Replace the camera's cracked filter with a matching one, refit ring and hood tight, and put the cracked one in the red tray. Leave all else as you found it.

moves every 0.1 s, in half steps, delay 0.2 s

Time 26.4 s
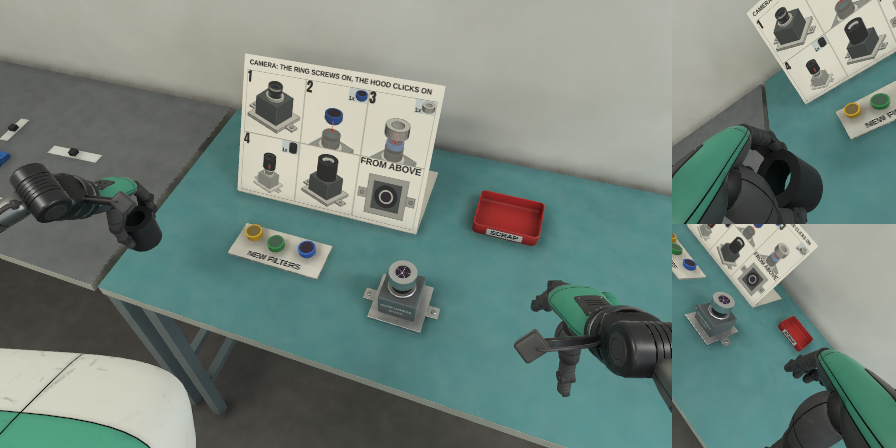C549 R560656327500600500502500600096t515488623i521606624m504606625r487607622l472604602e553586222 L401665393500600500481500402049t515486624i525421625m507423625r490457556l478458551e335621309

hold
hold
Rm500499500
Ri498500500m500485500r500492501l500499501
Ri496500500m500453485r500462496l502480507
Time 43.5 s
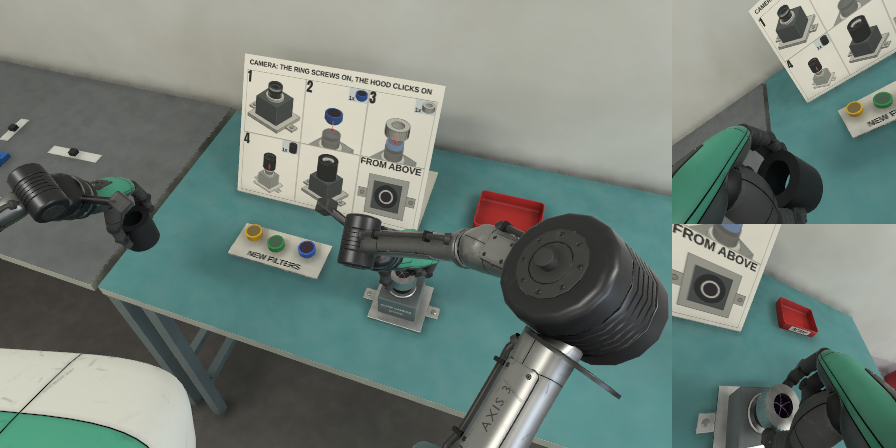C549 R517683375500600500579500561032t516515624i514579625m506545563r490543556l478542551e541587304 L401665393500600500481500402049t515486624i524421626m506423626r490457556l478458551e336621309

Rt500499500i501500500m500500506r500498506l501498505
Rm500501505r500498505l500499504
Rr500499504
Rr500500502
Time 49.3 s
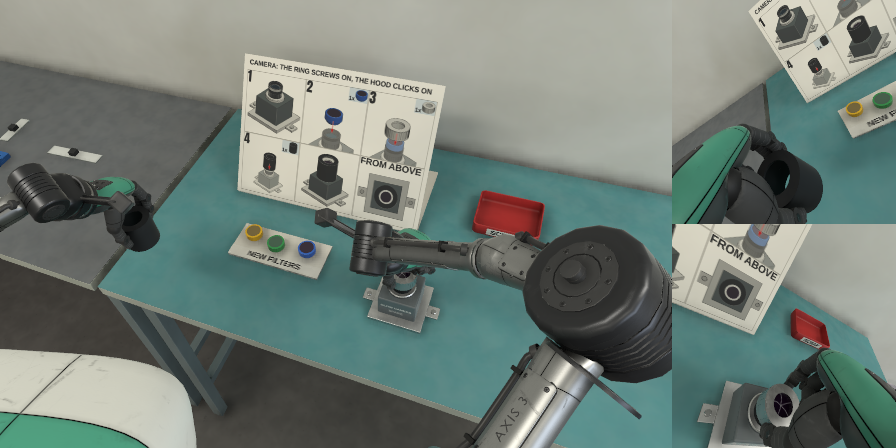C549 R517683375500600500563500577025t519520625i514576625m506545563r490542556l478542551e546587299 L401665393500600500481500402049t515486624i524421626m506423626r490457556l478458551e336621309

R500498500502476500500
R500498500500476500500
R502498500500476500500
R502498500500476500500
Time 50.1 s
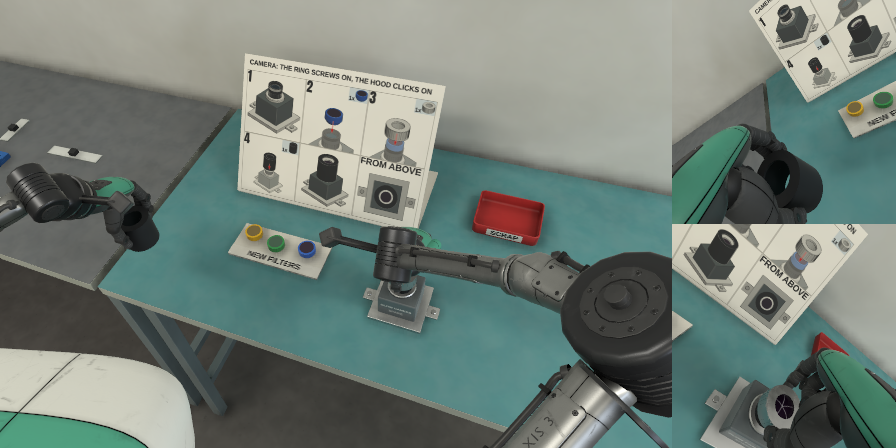C549 R516683375500600500536500593026t515519624i514575625m506545563r490543555l478542550e551588294 L401665393500600500481500402049t515486624i524421626m506423626r490457556l478458551e336621309

R502498500500480500500
hold
hold
hold
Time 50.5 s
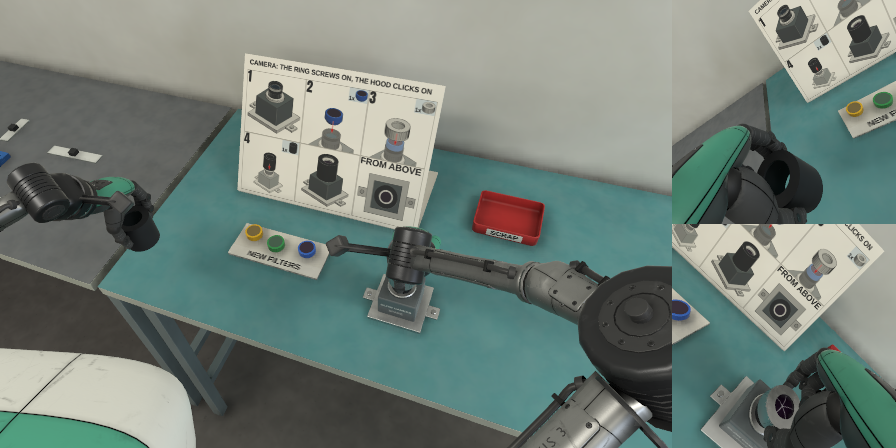C549 R516683375500600500520500598026t515519624i514575625m506545563r490543555l478542550e553589291 L401665393500600500481500402049t515486624i524421626m506423626r490457556l478458551e336621309

hold
R500500500t500518496i503482496
Rt500502500i500498500
Rt500499500i500501500
Rt500499500i500502500
Rt500499500i500502500
Rt500498500i500502500
Rt500493500i500506500m500499504r500499502l500499501
Rt500494500i501504500m500499507r500498506l501497503
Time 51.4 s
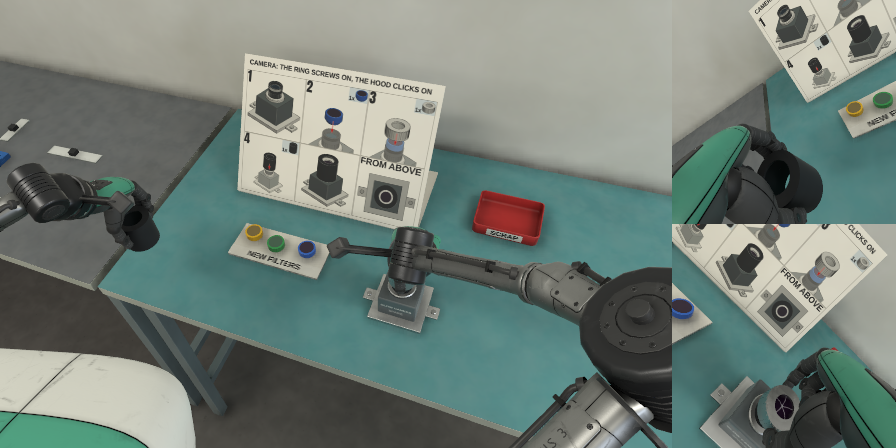C549 R516683375500600500520500598031t515516625i514578625m506545563r490543555l478542550e553589292 L401665393500600500481500402049t515486624i524421626m506423626r490457556l478458551e336621309

Rt500497500i501502500m500499507r500499505l501498506
Rm500500506r500499507l501499503
Rm500500504l500500502
Rt500501500m500500503r500499504l500500502
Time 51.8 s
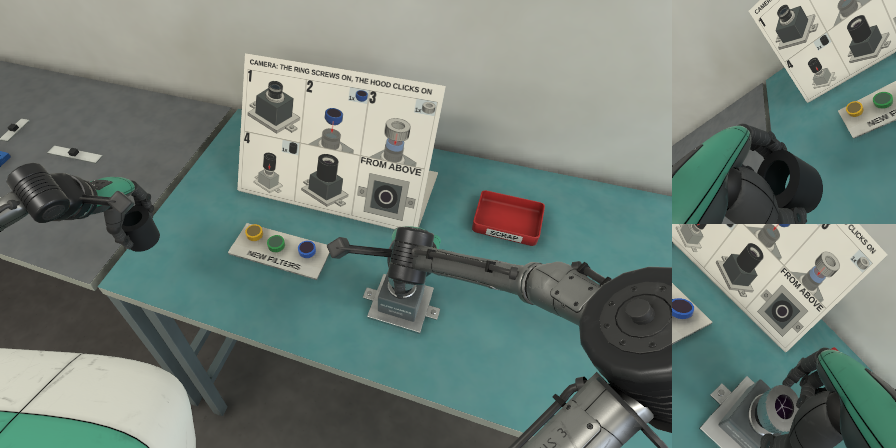C549 R516683375500600500520500598037t515511625i514582625m506543571r490541562l479540555e553589292 L401665393500600500481500402049t515486624i524421626m506423626r490457556l478458551e336621309

Rr500500502
hold
Rl500500502
hold
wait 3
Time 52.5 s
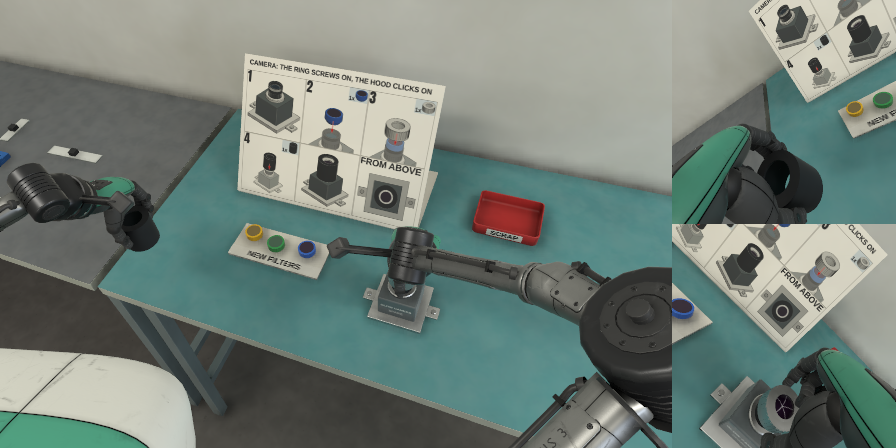C549 R516683375500600500520500598036t515512625i515582625m506543574r490540566l479539559e553589292 L401665393500600500481500402049t515486624i524421626m506423626r490457556l478458551e336621309

Rl501499501
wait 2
R500498498500512500500
R500498498500536500500
R500500500500556500500
R500500500500566500500
R500500500500566500500
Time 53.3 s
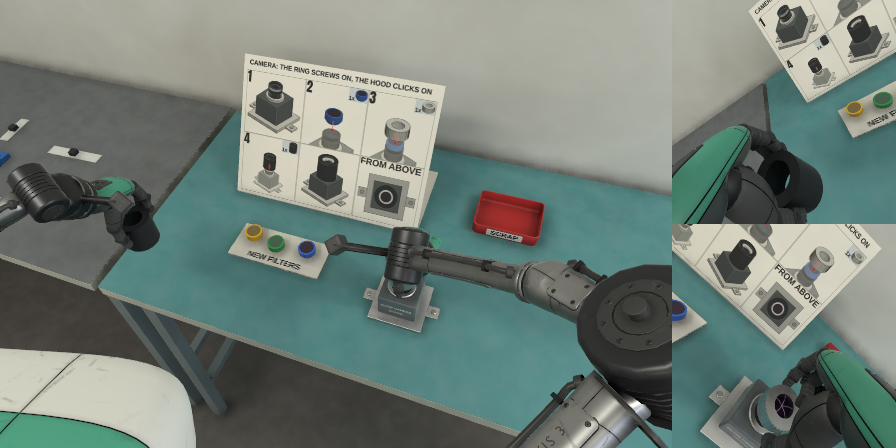C549 R516683375500600500535500594036t515512625i515582625m506543574r490540566l479539560e551588295 L401665393500600500481500402049t515486624i524421626m506423626r490457556l478458551e336621309

R500498500500566498500
R500500500500566498500
R500498500500568500500
R500500500500568500500
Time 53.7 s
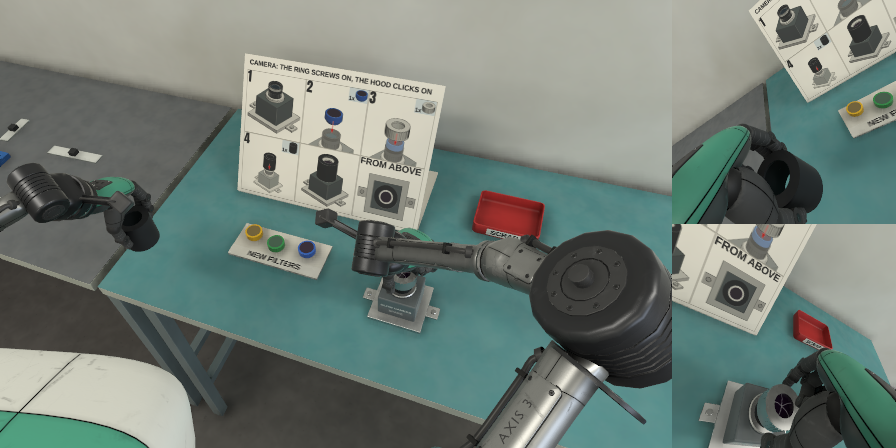C549 R517683375500600500573500569036t515512625i515582625m506543574r490540566l479539560e543587303 L401665393500600500481500402049t515486624i524421626m506423626r490457556l478458551e336621309

R500498500500554500500
R500500500498530500500
hold
hold
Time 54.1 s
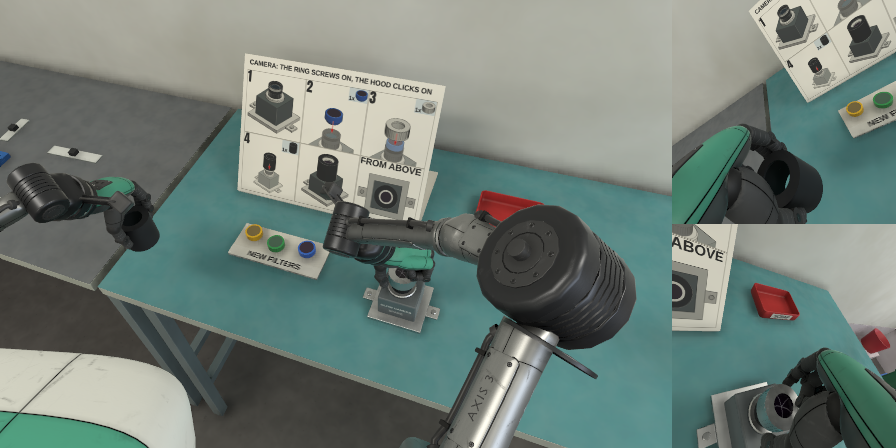C549 R517683375500600500594500533036t515512625i515582625m506543574r490540566l479539560e536589309 L401665394500600500481500402049t515486624i524421626m506423626r490457556l478458551e336621309

hold
hold
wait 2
Rt500504500i500495500
hold
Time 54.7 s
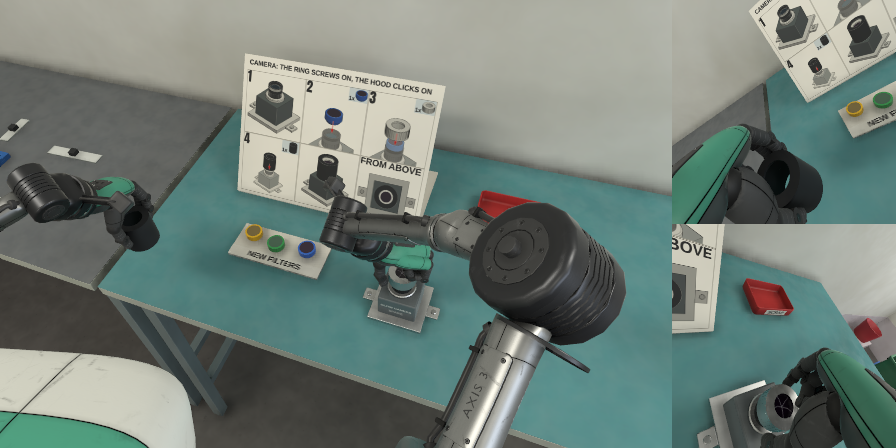C549 R517683375499600500595501532036t515512625i515582625m506543574r490540566l479539560e536589309 L401665393500600500481500402049t515486624i524421626m506423626r490457556l478458551e336621309

Rt500504500i500495500
Rt500504500i500494500
Rt500504500i500499500
Rt500504500
Rt500504499i501494499
Rt501509498i502488498m500500498r500500498l500500498
Rt501514497i502483497m500500497r500500497l501500497
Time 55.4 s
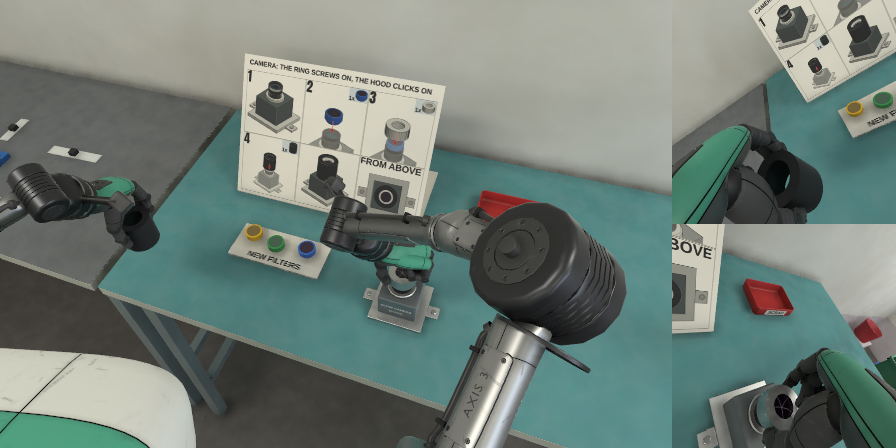C549 R517683375500600500595501532027t515518624i515576625m506543573r490540565l479539559e536589309 L401665393500600500481500402049t515486624i524421626m506423626r490457556l478458551e336621309

Rm500500497
Rm500500497r500500497l501501497
Rm500500497r500500497
Rm500500497l500500498
Rm500500497r500500497l500500498
hold
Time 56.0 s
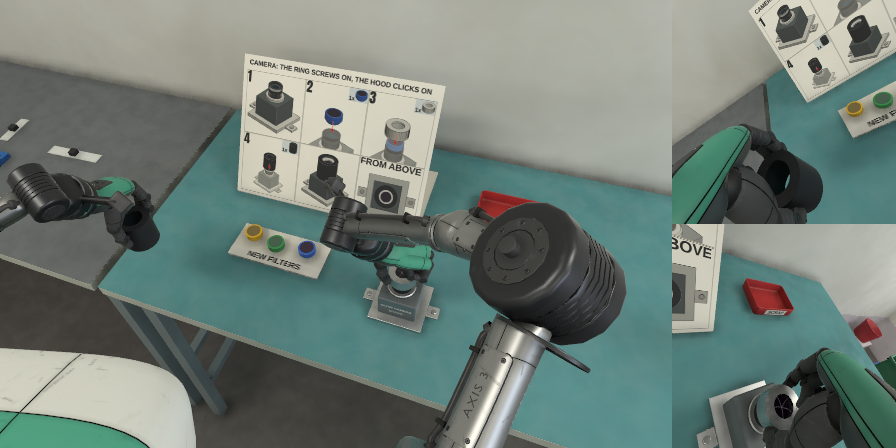C549 R517683375500600500595501532026t515518624i515576625m506543569r490540561l479540555e536589309 L401665393500600500481500402049t515486624i524421626m506423626r490457556l478458551e336621309

Rm500500497r500501497l500501498
hold
hold
Rm500501498r500501499l500501499
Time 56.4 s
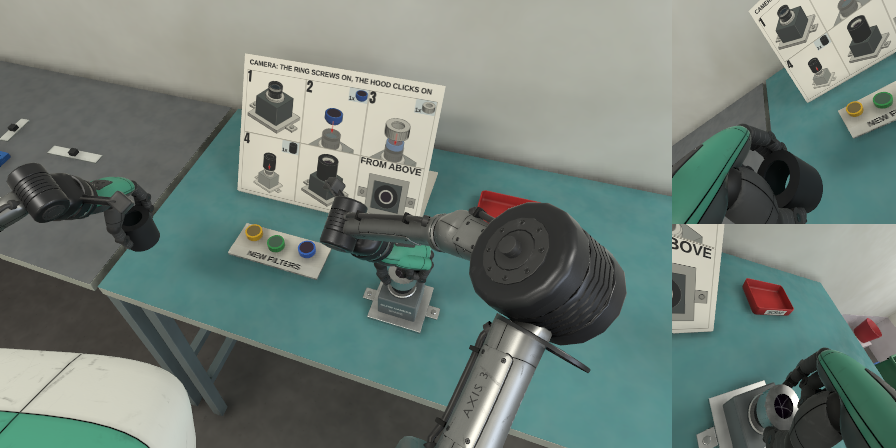C549 R517683375500600500595501532026t515518624i515576625m506543565r490541558l479540552e536589309 L401665393500600500481500402049t515486624i524421626m506423626r490457556l478458551e336621309

hold
hold
Rm500501499r499501499l500501499
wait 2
R500498500500488500500
R500498500500464500500
R500498500500442500500
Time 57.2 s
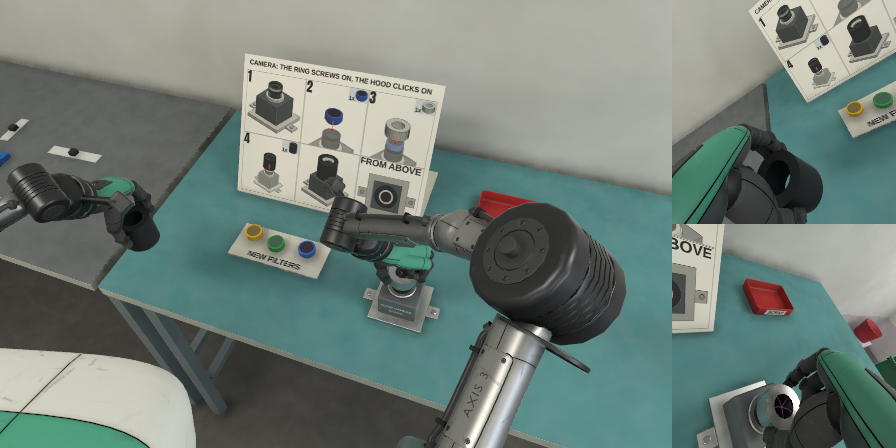C549 R517683375500600500594500534027t515518624i515575625m506545562r490542556l478542551e536589309 L401665393500600500481500402049t515486624i524421626m506423626r490457556l478458551e336621309

R500498498500434500500
R500498498502434500500
R498498500500434500500
R498498500500432500500
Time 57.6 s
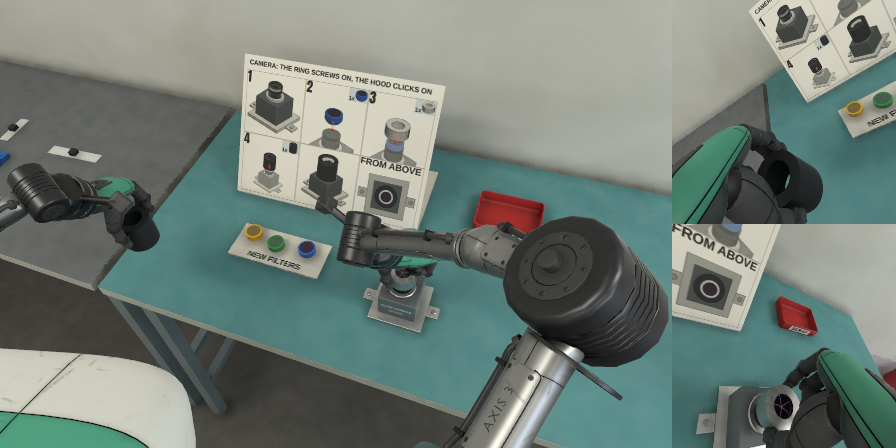C549 R517683375500600500572500570027t515518624i515575625m506545562r490542556l478542551e544588302 L401665393500600500481500402049t515486624i524421626m506423626r490457556l478458551e336621309

R498498500500432502500
R500498498500434502500
R500498498500446502500
R500498500502468500500
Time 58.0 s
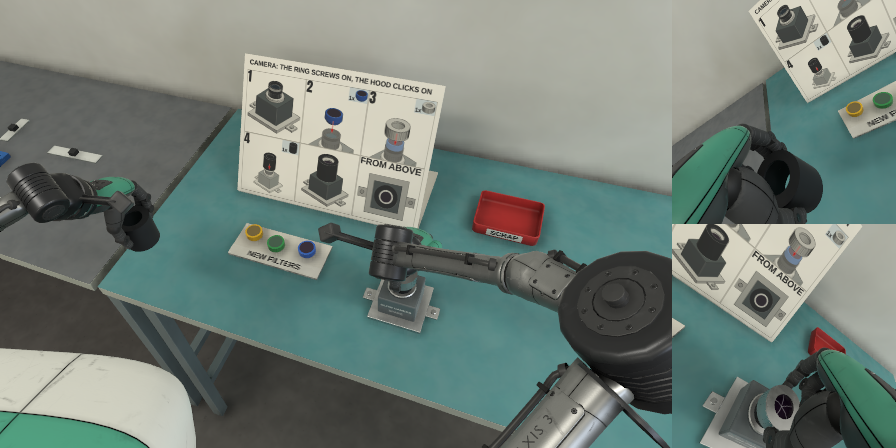C549 R517683375500600499533501594027t515518624i515575625m506545562r490542556l478542551e552590293 L401665393500600500481500402049t515486624i524421626m506423626r490457556l478458551e336621309

hold
hold
R500498500500500500500
hold
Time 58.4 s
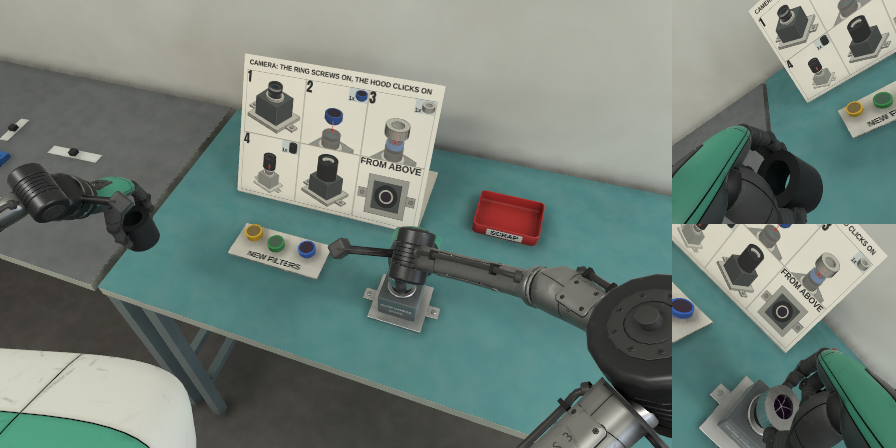C549 R517683375500600500519500598027t515518624i515575625m506545562r490542556l478542551e555590291 L401665393500600500481500402049t515486624i524421626m506423626r490457556l478458551e336621309

hold
R498496500
hold
R498494500
hold
R500498498
hold
hold
R498498500
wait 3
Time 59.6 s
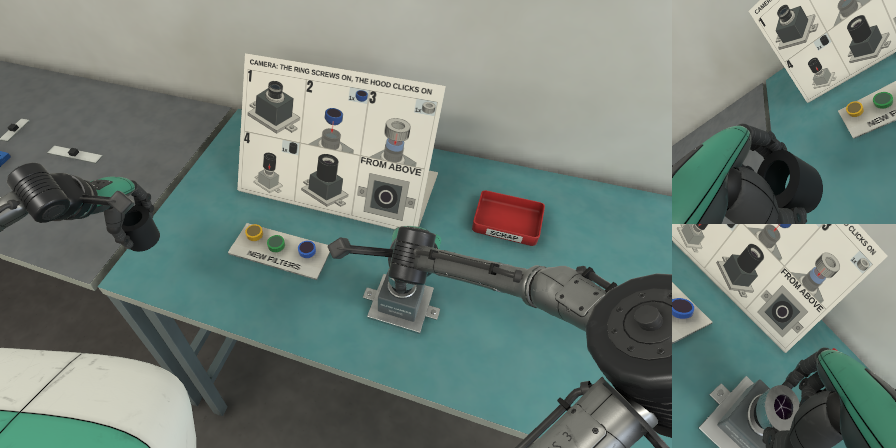C549 R517683375500600500519500598028t515517624i515575625m506545562r490542556l478542551e555590291 L401665393500600500481500402049t515486624i524421626m506423626r490457556l478458551e336621309

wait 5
R500498498
hold
hold
R500500500
hold
hold
Rt500509499i501490499
Rt500502500i500498500
Rt500499500i500501500
Rt500499500i500501500
Rt500498500i500502500
Rt500498500i500502500
Rt500496500i500505500m500499503r500499502l500499501
Rt500497500m500499506r501497503l501498505
Rm500500507r500499506l500499503
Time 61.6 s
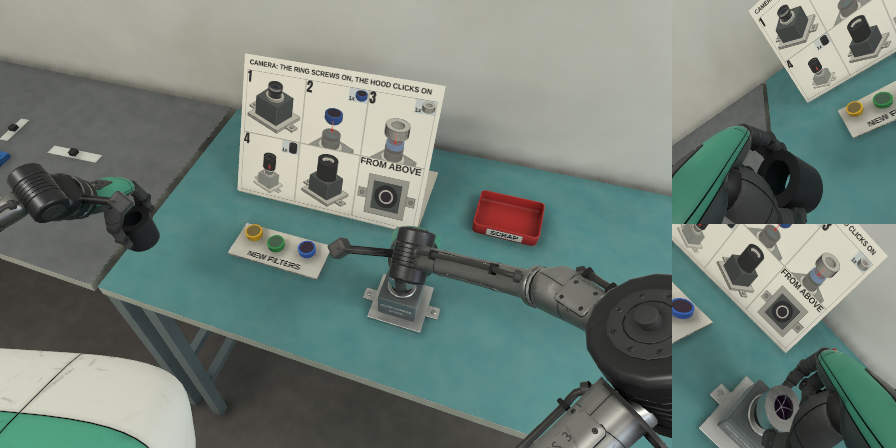C549 R517683375500600500519500598032t515514624i514578625m506545562r490542556l478542551e555590291 L401665393500600500481500402049t515486624i524421626m506423626r490457556l478458551e336621309

Rm500500506r500499504l501498505
Rm500500505r500500503l501499504
Rm500499504r500500502
Rr500500502l500500502
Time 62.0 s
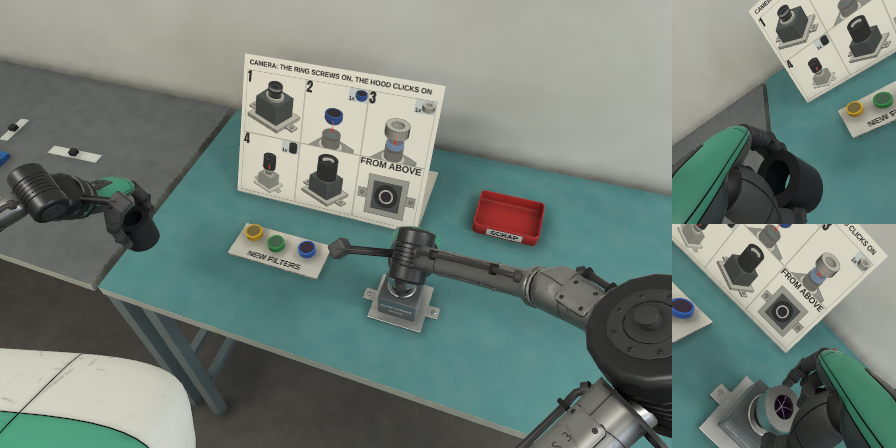C549 R517683375500600500519500598036t515512624i514582625m506544570r490540562l478540556e555590291 L401665393500600500481500402049t515486624i524421626m506423626r490457556l478458551e336621309

Rm500500502r500500502l500500502
Rm500500501r500500502
Rr500500502
hold
hold
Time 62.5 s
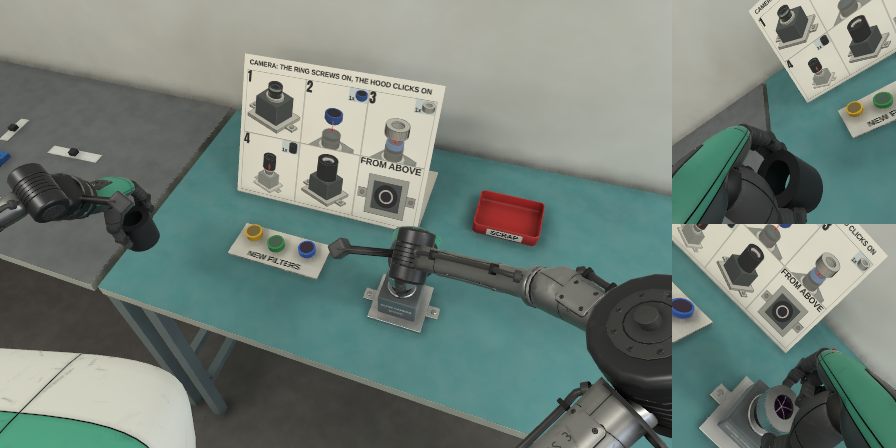C549 R517683375500600500519500598036t515511624i514582625m506544574r490540566l479539560e555590291 L401665393500600500481500402049t515486624i524421626m506423626r490457556l478458551e336621309

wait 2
R500498500500508500500
R500498500500532500500
R498500498500554500500
R498500498500564500500
R500500500500566500500
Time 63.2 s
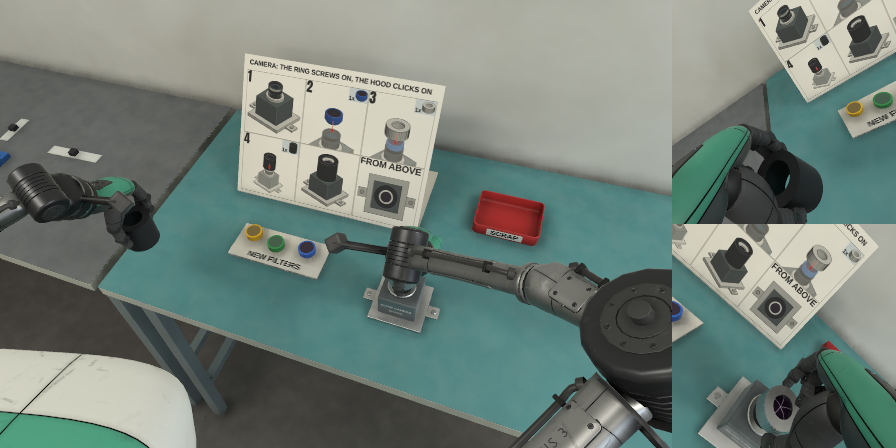C549 R517683375500600500537500593036t515511624i514582625m506544574r490540566l479539560e552590294 L401665393500600500481500402049t515486624i524421626m506423626r490457556l478458551e336621309

R500498502500566500500
R500498500500566498500
R498500500500568498500
R500500500500568500500
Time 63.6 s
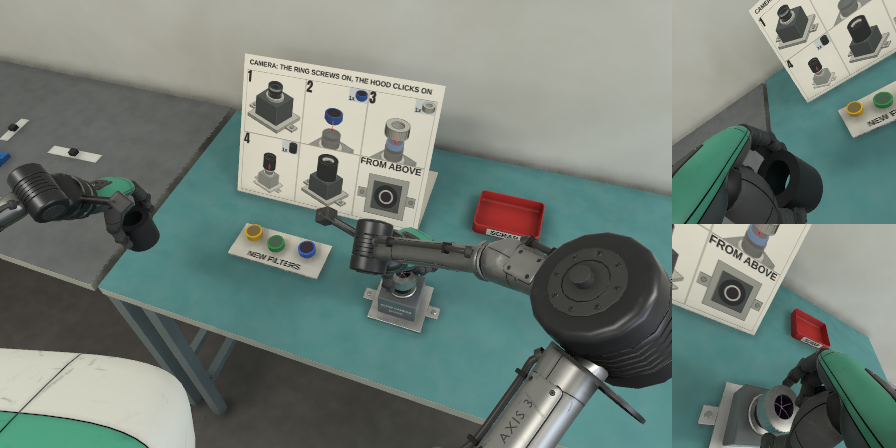C549 R517683375500600500575500566036t515511624i514582625m506544574r490540566l479539560e544589302 L401665393500600500481500402049t515486624i524421626m506423626r490457556l478458551e336621309

R500500500500558500500
R500498498500534500500
hold
R500498500
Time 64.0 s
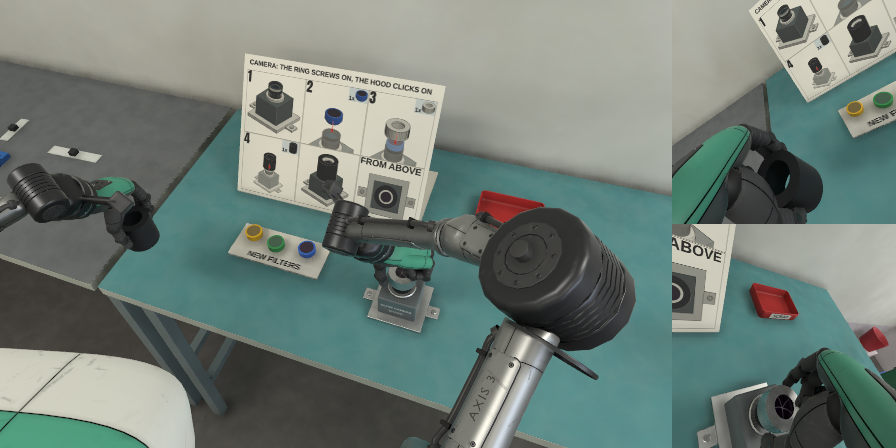C549 R517683375500600500594500533036t515511624i514582625m506544574r490540566l479539560e537590309 L401665394500600500481500402049t515486624i524421626m506423626r490457556l478458551e336621309

hold
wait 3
Rt500504500i500496500
Rt500505500i500495500
Rt500505500i500495500
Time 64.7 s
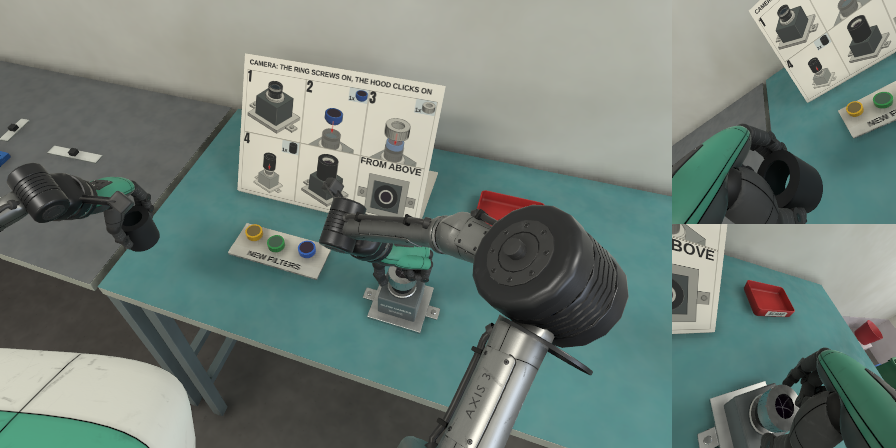C549 R517683375500600500594500533035t515512624i514581625m506544574r490540566l479539560e537590309 L401665393500600500481500402049t515486624i524421626m506423626r490457556l478458551e336621309

Rt500504500i500495500
Rt500504500i501499500
hold
Ri501495499l500500499
Rt501509499i501489499m500500497r500501498l500500497
Rt501514497i502484497r500500497
Rt501513498m500500497r500500497l501500497
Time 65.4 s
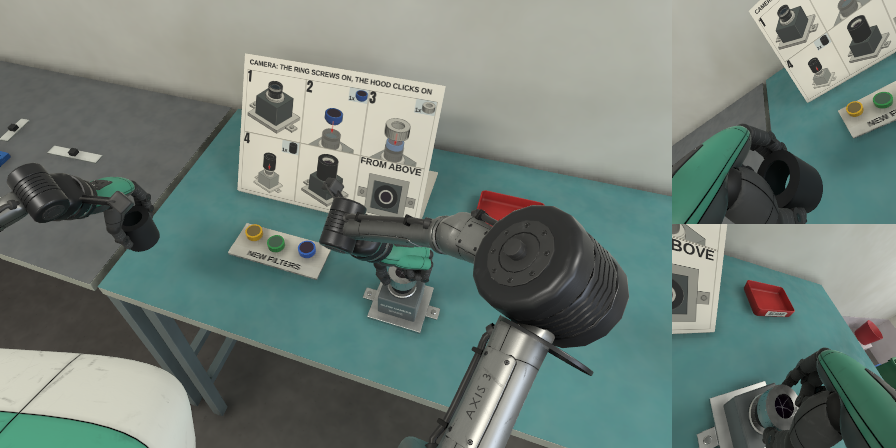C549 R517683375500600500594500533027t515518624i515577625m506544574r490540566l479539559e537590309 L401665393500600500481500402049t515486624i524421626m506423626r490457556l478458551e336621309

Rt501514497i502484497m500500497r500500497l501501498
Rm500500497r500500497l501501498
Rm500500497r500500497l500500498
Rt501514498m500500497r500500497l500500498
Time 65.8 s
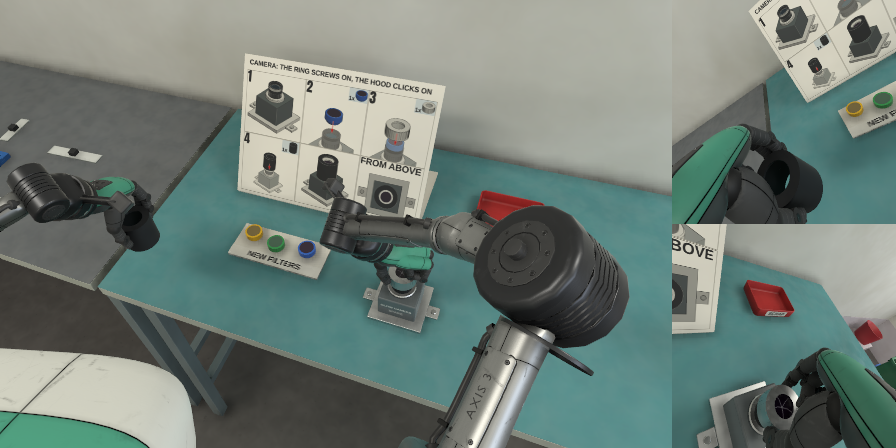C549 R517683375500600500594500533026t515518624i516576625m506544569r490540562l479540555e537590309 L401665393500600500481500402049t515486624i524421626m506423626r490457556l478458551e336621309

hold
Rm500500497r500501497l500501498
hold
Rm500500497l500501498
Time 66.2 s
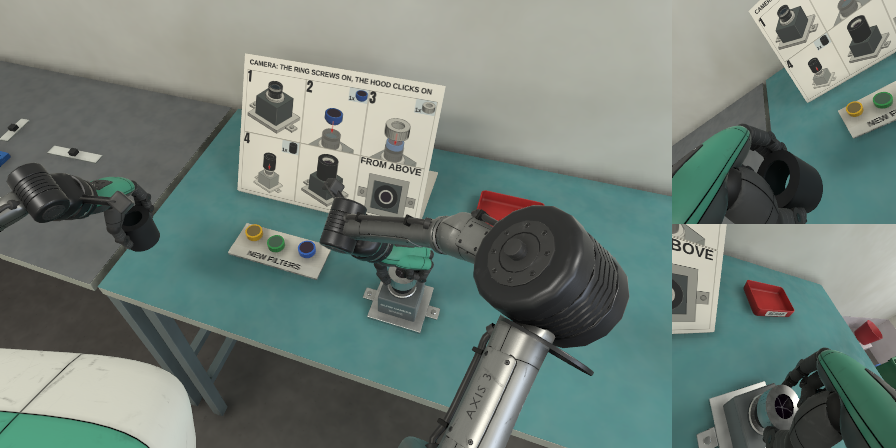C549 R517683375500600500594500533026t515518624i516576625m506544566r490540559l479540553e537590309 L401665393500600500481500402049t515486624i524421626m506423626r490457556l478458551e336621309

hold
Rm500501498r500501499l500501499
hold
hold
Rr499502499
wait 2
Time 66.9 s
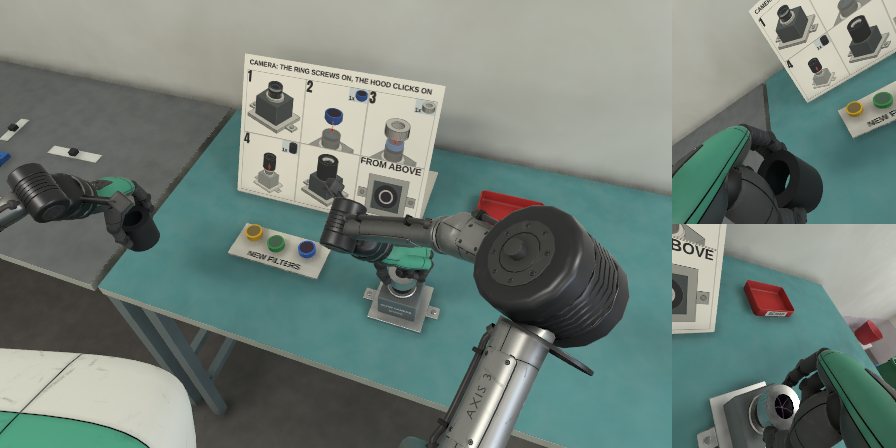C549 R517683375500600500594500533027t515518624i515576625m506545562r490543556l478542551e537590309 L401665393500600500481500402049t515486624i524421626m506423626r490457556l478458551e336621309

hold
R500500500500494500500
R500500500500470500500
R500498500500446500500
R500498500500434500500
R500498498500434500500
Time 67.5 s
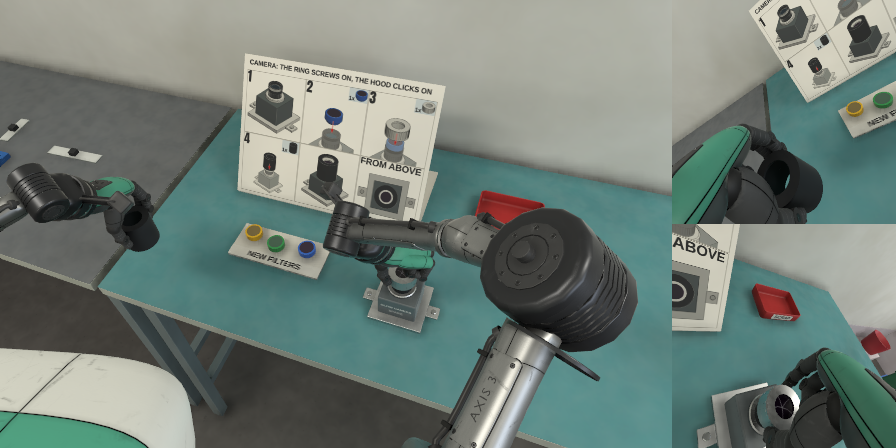C549 R517683375500600500587500550027t515518624i515575625m506545562r490543556l478542551e540589306 L401665393500600500481500402049t515486624i524421626m506423626r490457556l478458551e336621309

R500500498500434500500
R500498500500432500500
R500498500500432500500
R500500498500434500500
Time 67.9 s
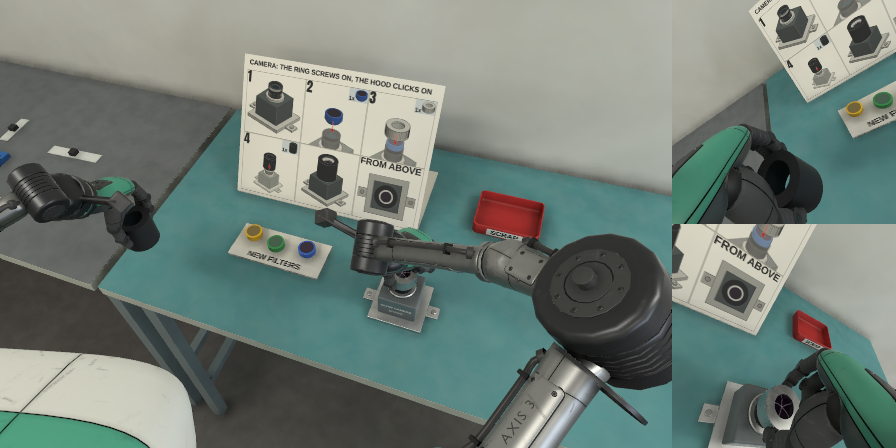C549 R517683375500600500555500583027t515518624i515575625m506545562r490543556l478542551e549589298 L401665393500600500481500402049t515486624i524421626m506423626r490457556l478458551e336621309

R500500498500442500500
R500498500500464500500
hold
hold
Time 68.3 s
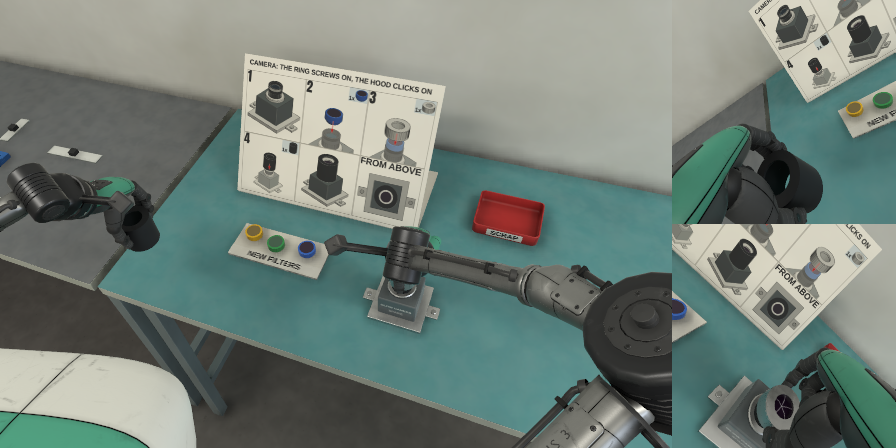C549 R517683375501600500521500598027t515518624i516575625m506545562r490543556l478542551e554591292 L401665393500600500481500402049t515486624i524421626m506423626r490457556l478458551e336621309

R500498500500500500500
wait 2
R500496500
hold
R500494500
R500498500
hold
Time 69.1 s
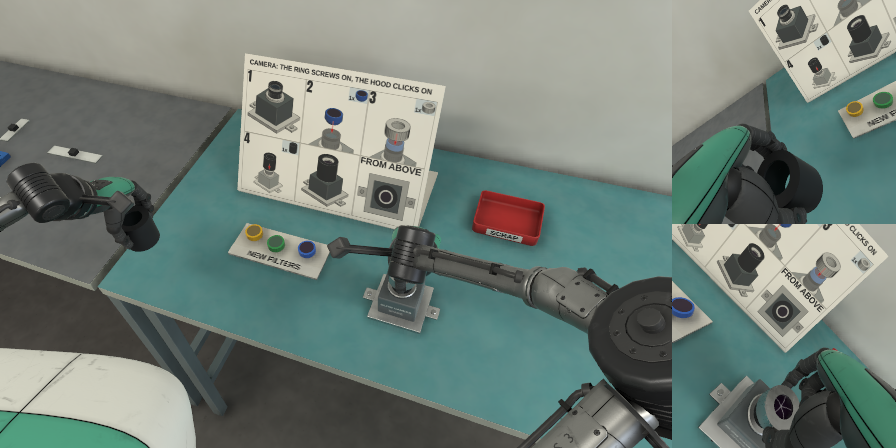C549 R517683375501600499519500598027t516517624i516575625m506545562r490543556l478542551e555591291 L401665394500600500481500402049t515486624i524421626m506423626r490457556l478458551e336621309

hold
hold
hold
R500498498
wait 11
Rt500509499i500491499
Rt500502500i500498500
Rt500499500i500501500
Rt500498500i500501500
Rt500498500i500502500
Rt500497500i500502500
R500500500t500496500i500504500m500499503r500498502l500499502
Rm500499506r500499504
Rm500500507r500498507l501498506
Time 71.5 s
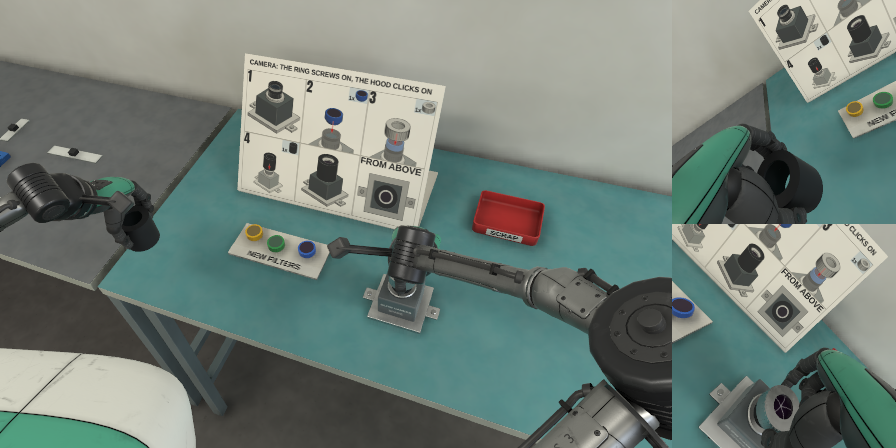C549 R517683375501600499519500598033t516514625i515579626m506545563r490543556l478542551e555591291 L401665393500600500481500402049t515486624i524421626m506423626r490457556l478458551e336621309

Rm500500506l501499503
Rm500500506r500500504l501498504
Rr500500502l501499503
Rr500500502
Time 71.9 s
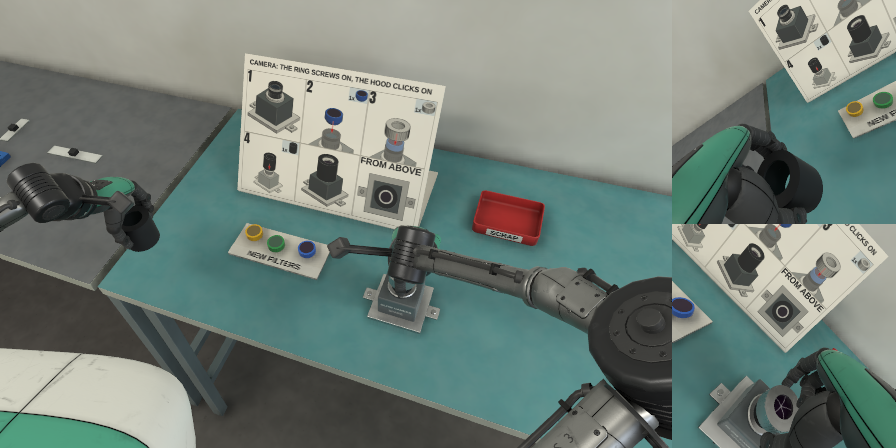C549 R517683375501600499519500598036t516511625i515581626m506544571r490541563l479540556e555591291 L401665393500600500481500402049t515486624i524421626m506423626r490457556l478458551e336621309

Rl500500502
Rr500500501
Rr500499501
hold
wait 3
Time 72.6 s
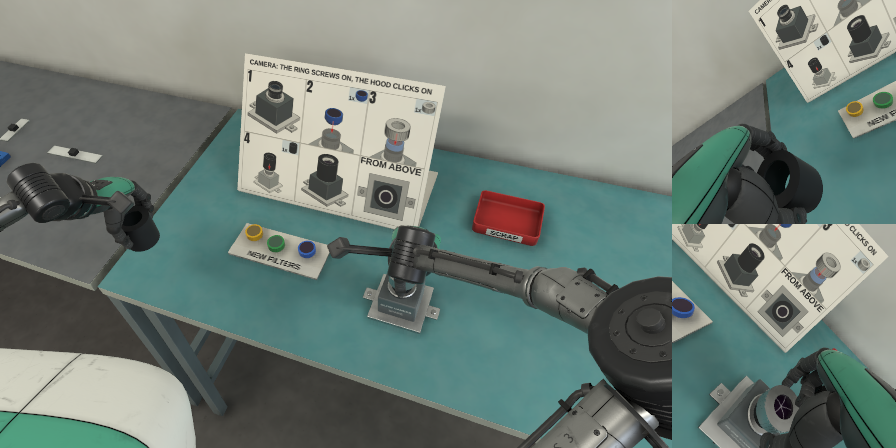C549 R517683375501600499519500598036t516511625i515581626m506544574r490540566l479539559e555591291 L401665393500600500481500402049t515486624i524421626m506423626r490457556l478458551e336621309

R500500500500510500500
R500500500500534500500
R500498500500556500500
R500498500500566500500
R498498500500566500500
R498500498500566500500
